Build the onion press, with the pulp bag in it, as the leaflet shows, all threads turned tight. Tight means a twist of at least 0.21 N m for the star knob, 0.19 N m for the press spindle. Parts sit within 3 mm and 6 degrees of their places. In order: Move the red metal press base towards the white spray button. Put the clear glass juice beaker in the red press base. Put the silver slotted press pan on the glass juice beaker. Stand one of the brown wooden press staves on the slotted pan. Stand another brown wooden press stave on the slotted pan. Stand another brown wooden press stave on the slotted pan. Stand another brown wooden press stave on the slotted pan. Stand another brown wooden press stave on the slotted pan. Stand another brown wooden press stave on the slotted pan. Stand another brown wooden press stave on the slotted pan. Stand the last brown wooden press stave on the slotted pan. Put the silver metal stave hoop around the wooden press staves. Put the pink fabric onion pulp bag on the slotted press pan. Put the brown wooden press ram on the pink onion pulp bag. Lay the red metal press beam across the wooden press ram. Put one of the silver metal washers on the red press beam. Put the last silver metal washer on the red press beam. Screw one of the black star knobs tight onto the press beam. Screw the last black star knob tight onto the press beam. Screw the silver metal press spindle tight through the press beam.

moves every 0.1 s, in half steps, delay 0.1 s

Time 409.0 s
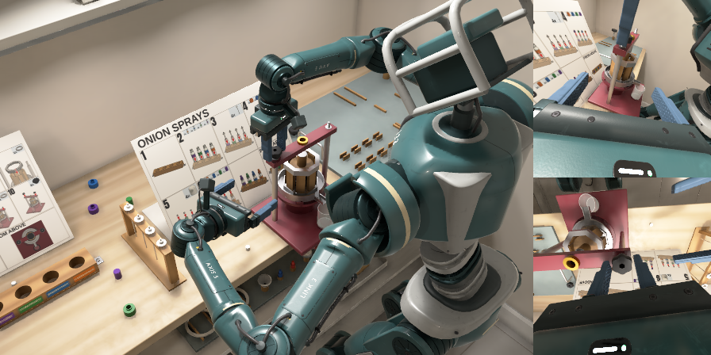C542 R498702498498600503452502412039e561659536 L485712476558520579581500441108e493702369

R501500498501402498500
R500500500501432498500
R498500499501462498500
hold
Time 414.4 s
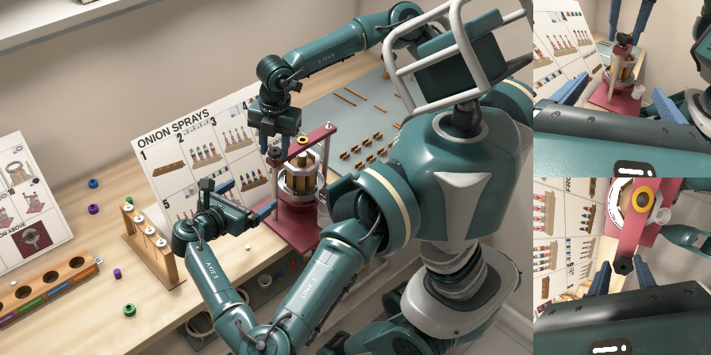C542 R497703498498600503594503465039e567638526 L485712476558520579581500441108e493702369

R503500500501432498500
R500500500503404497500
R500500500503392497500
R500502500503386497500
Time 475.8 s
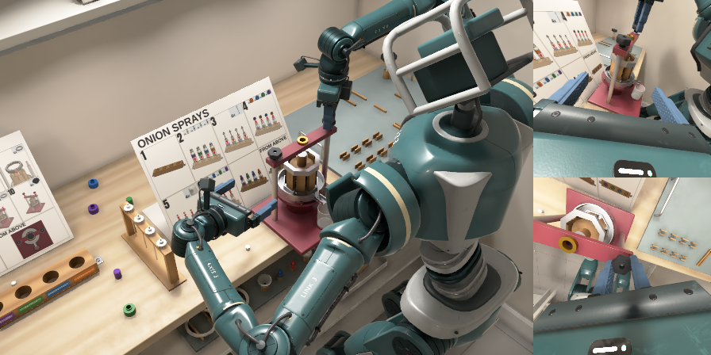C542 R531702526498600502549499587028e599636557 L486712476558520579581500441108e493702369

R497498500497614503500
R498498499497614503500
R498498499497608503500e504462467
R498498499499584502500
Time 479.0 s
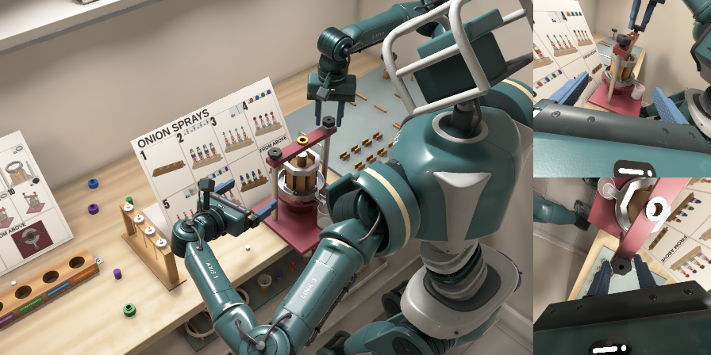C542 R531702526498600502400498491039e595653566 L485712476558520579581500441108e493702369

R500500500503386497500e493520505
R500500497503388497500
R500500500503386497500
R500500500503386497500
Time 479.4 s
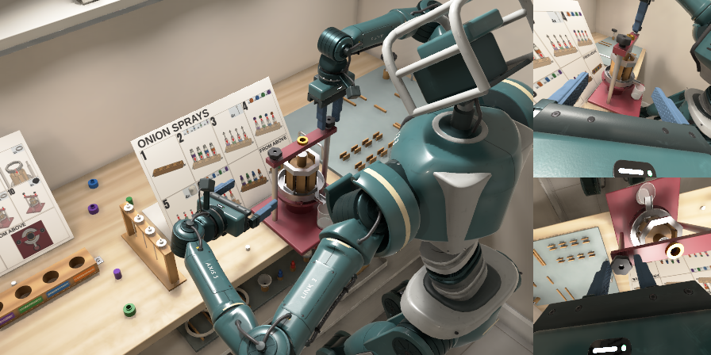C542 R531702526498600503439501420039e593658567 L485712476558520579581500441108e493702369

R500500500503386497500e495518503
R500500500503386497500
R500500500503392497500
R500500500501416498500
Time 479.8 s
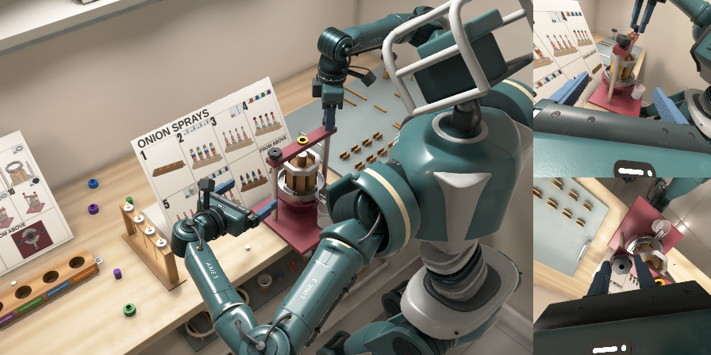C542 R531702526498600503517503401039e592662568 L485712476558520579581500441108e493702369

R500502500501448498500
R500500500500476500500
R500500500500492500500
hold
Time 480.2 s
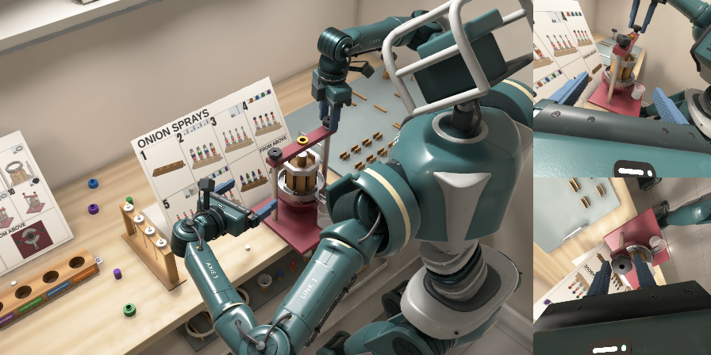C542 R531702526498600502540503409039e591664568 L485712476558520579581500441108e493702369

R500500500500500500497
hold
R500500500500502500497
hold
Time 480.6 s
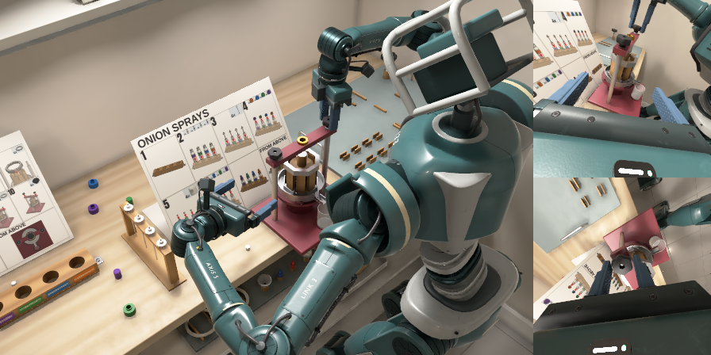C542 R531702526498600502540503408033e591664568 L485712476558520579581500441108e493702369

R500500500500500500497
hold
R500500500500500500497
hold
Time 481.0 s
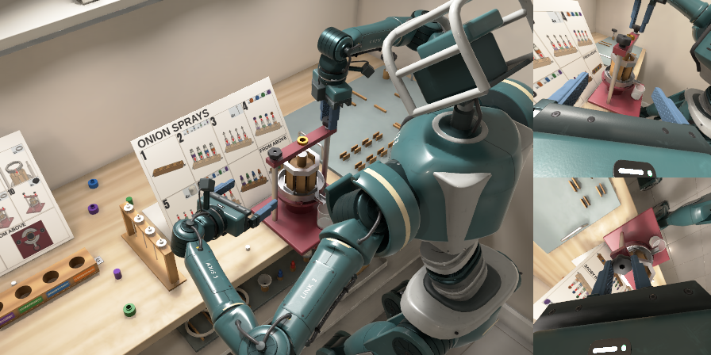C542 R531702526498600503540503408029e591664568 L485712476558520579581500441108e493702369

R500500500500500500497
hold
R500500500500500500497
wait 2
R500500500500516500497
R500502500500536500500
R500502500499568502500e506484499
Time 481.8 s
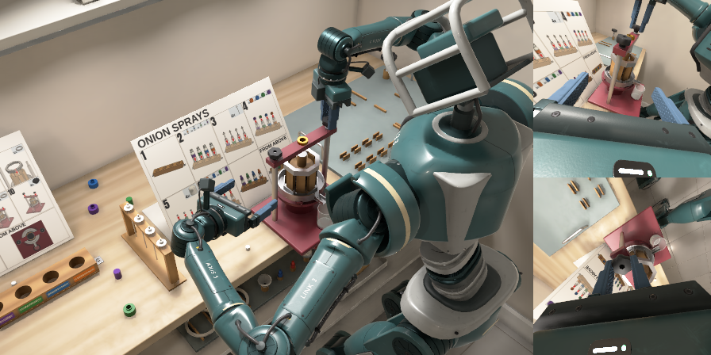C542 R531702526498600503529503404028e591663568 L485712476558520579581500441108e493702369

R500502500497596503500
R500502500497610503500
R500502500497614503500
R500502500497614503500e507476495
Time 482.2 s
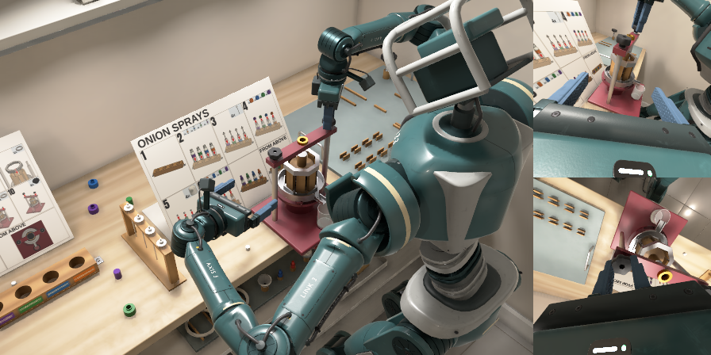C542 R531702526498600503455502411028e593659568 L485712476558520579581500441108e493702369

R500502500496612502500
R500502497496612502500
R500502497497612503500
R500502497497612503500e508474491
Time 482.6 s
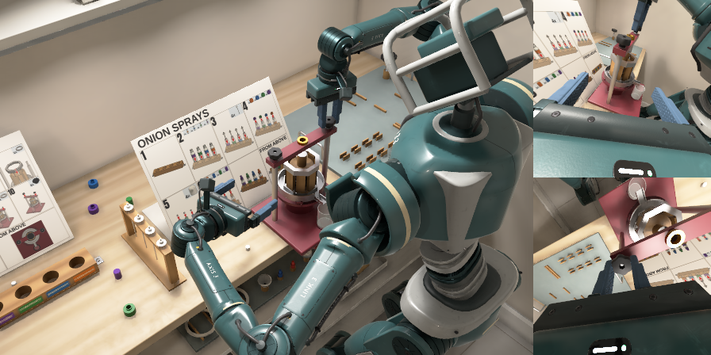C542 R531703526498600503404499472028e594655567 L485712476558520579581500441108e493702369

R500500497497612503500
R500500497497614503500
R498500499497614503500
R498500499497614503500e504470488
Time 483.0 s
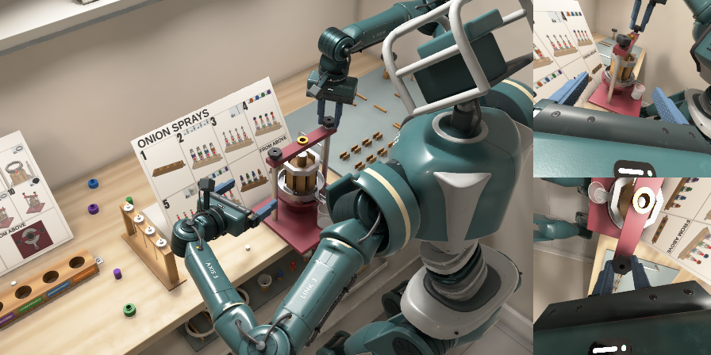C542 R531703526498600502414497552028e596649565 L485712476558520579581500441108e493702369

R497500497497612503500
R497500497497614503500
R497500497497614503500
R497500497497614503500e507468482
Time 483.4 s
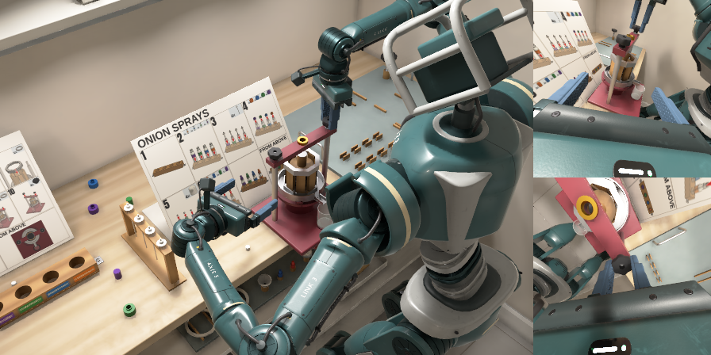C542 R531703526498600502480497598028e597643562 L486712476558520579581500441108e493702369

R498500499497612503500
R498500499497612503500
R497500500497614503500e506466477
R497500500497614503500
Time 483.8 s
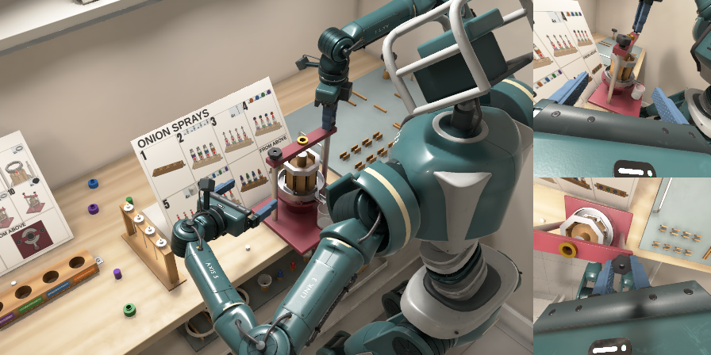C542 R531703526498600502558500582028e599637558 L485712476558520579581500441108e493702369

R497500500497614503500
R497500500497614503500
R497500500497610503500
R498500499499584502500
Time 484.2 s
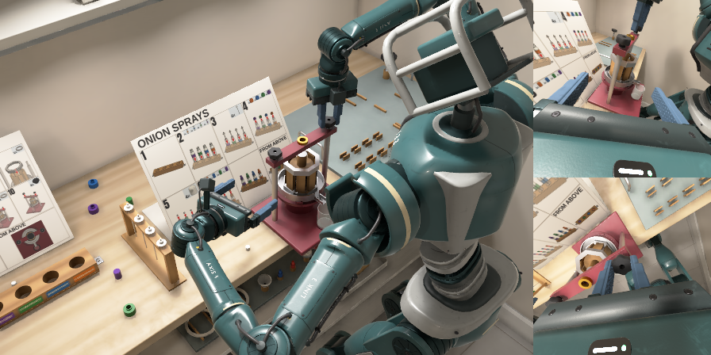C542 R531703526498600502599502514028e600630553 L485712476558520579581500441108e493702369

R500500500499554502500
R499500502500524500500
R500500500500508500500
hold
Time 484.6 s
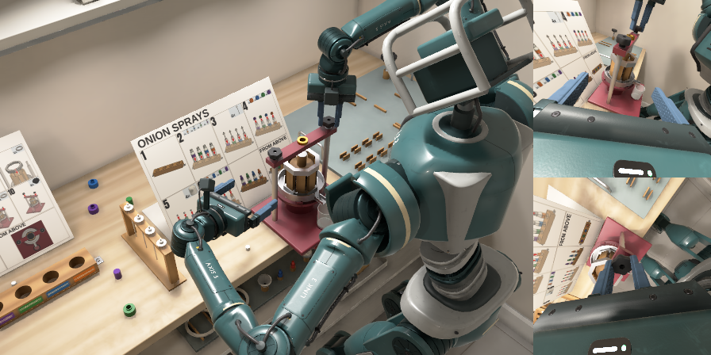C542 R531703526498600502599503489028e600628551 L485712476558520579581500441108e493702369

hold
R500500500500500500511
hold
hold
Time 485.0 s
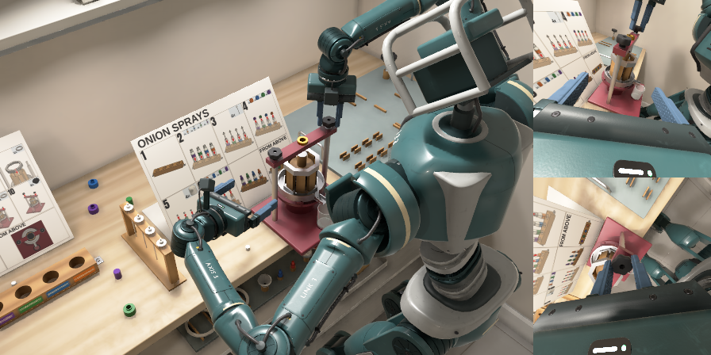C542 R531703526498600502599503488039e600628551 L485712476558520579581500441108e493702369

hold
R500500500500496500500
R500500500500484500500
R500500500500466500500
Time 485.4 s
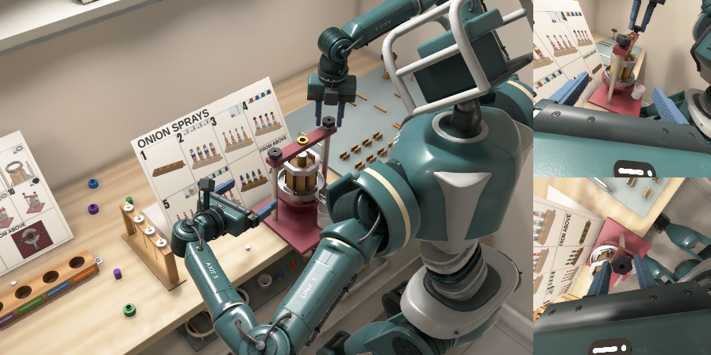C542 R531703526498600502600503493039e600629551 L485712476558520579581500441108e493702369

R500502500501432498500e497516516
R499500502503404497500
R499500502503390497500
R500500500501388498500
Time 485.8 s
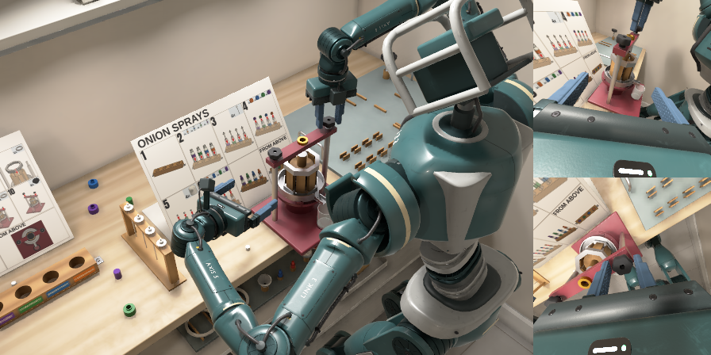C542 R531703526498600502585501552039e599634556 L485712476558520579581500441108e493702369

R500500500501386498500
R500500500503386497500e495528519
R498500499503386497500
R500500500501388498500
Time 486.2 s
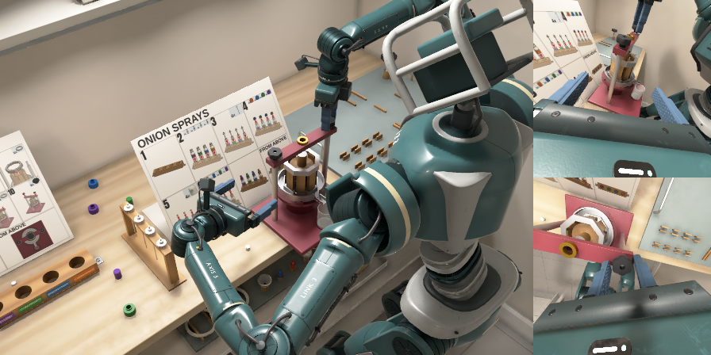C542 R531703526498600502519499598039e598640560 L485712476558520579581500441108e493702369

R500502500501386498500
R500502500503386497500
R500500500503388497500e494522511
R500500500501388498500
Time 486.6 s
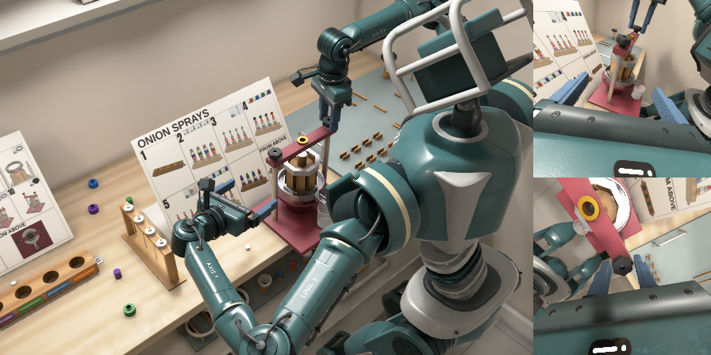C542 R531703526499600502441498581039e596647564 L485712476558520579581500441108e493702369

R500500500501386498500
R500502500503386497500
R500500500503386497500
R500500500503388497500e495520506
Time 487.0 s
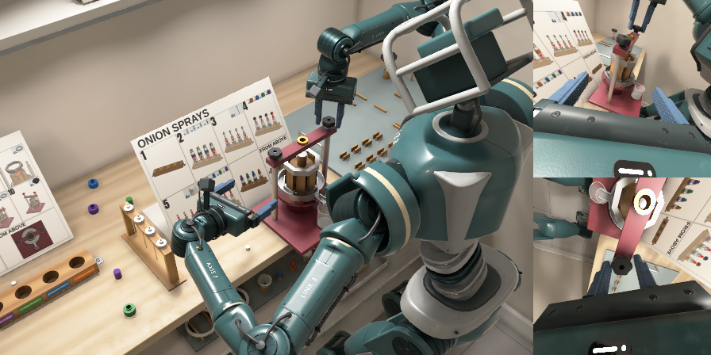C542 R531703526499600502401499511039e595653566 L485712476558520579581500441108e493702369

R500500500501386498500
R500500500503386497500
R500500500503388497500
R500500500503388497500e495518503
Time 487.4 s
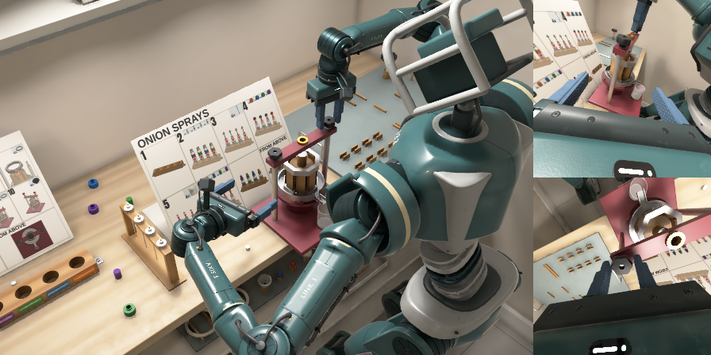C542 R531703526499600503424501435039e593658567 L485712476558520579581500441108e493702369

R500500500501386498500
R500500500501386498500
R500500500503386497500
R500502500504392498500e493512502
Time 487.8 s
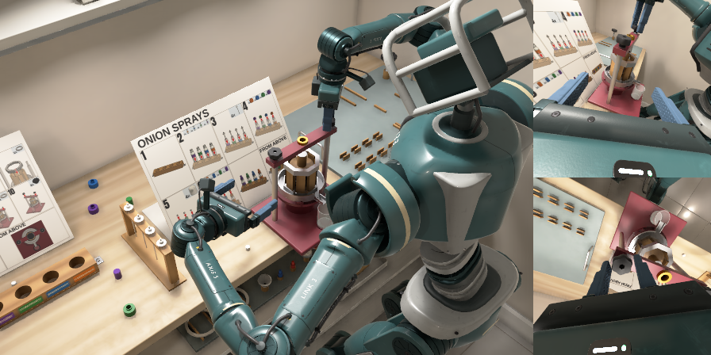C542 R531703526498600502487502401039e592661568 L485712476558520579581500441108e493702369

R500500500503416500500
R500500500501446498500
R500500500501476498500
hold
